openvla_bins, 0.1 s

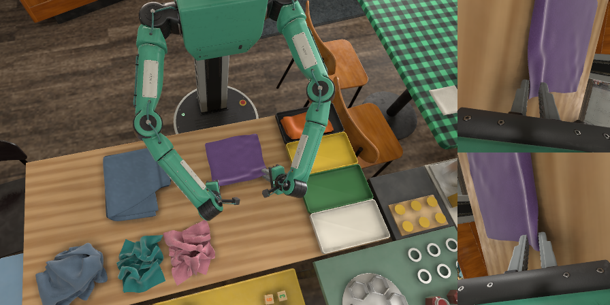R -52 140 1327, 7 -30 95, 17 94 28, 17. L 158 92 1353, -43 -19 88, -16 -94 -29, 17. Base. Camera 1293, 3 -41 -91

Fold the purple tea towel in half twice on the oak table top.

129 131 126 128 128 128 38 129 131 127 128 128 128 38 128 128 128
